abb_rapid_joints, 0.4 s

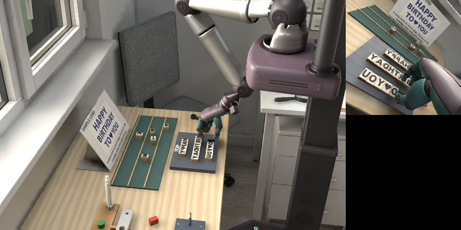R joints 18 94 -5 124 -21 -75 -14, 287 -32 55, 0 0 -100, 99 16 0, 18, tips 14 24 124, 15 71 125, 6 43 74, -10 40 66, -21 39 60. Torso joints 912. Base. Camera 11 1352 986, 25 -82 -51, -96 -29 0
MoveAbsJ [18.4,94.3,-4.8,124.3,-20.5,-74.5,-13.7], vmax, fine, tool0;
g_MoveTo 17.9;
Set_thumb [14.4,24.1,124.1];
Set_index [15.1,70.6,125.1];
Set_middle [6.1,43.4,74.1];
Set_ring [-10.1,40.2,66.1];
Set_little [-21.1,38.8,59.9];
Set_torso [911.9];
Set_base [0.0,0.0,0.0];

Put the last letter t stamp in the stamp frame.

MoveAbsJ [13.8,87.7,-9.3,120.2,-34.6,-64.8,-12.6], vmax, fine, tool0;
Set_thumb [14.6,24.0,124.0];
Set_index [15.0,70.2,125.0];
Set_middle [6.0,44.0,74.0];
Set_ring [-10.1,40.2,65.7];
Set_little [-20.9,38.7,60.0];
Set_base [-0.1,0.2,0.0];
